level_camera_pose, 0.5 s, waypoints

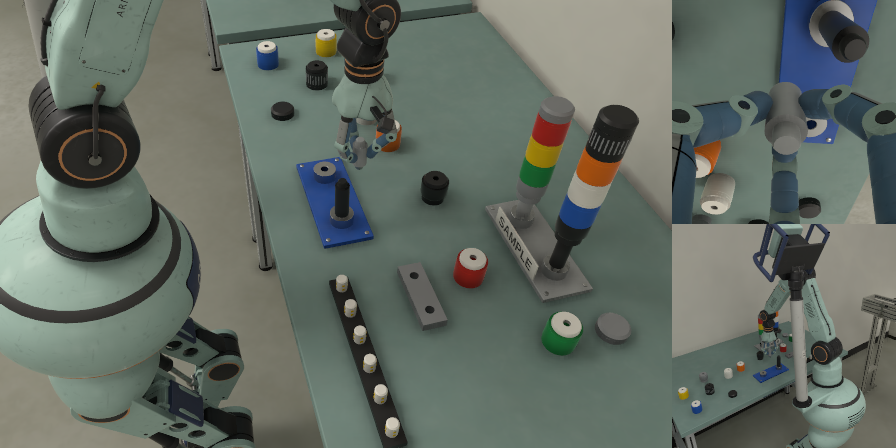R 48 674 809, 0 100 -1, -99 0 17, 17, tips 0 -17 145, 16 10 145, -12 8 144. Base. Camera 804, 1 73 69, 100 -1 0
R512668452500600499401500517017t500500500i500500500m500500500 B500500500

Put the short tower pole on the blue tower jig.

R497676468499600500412499453020t500528482i466477470m531482474
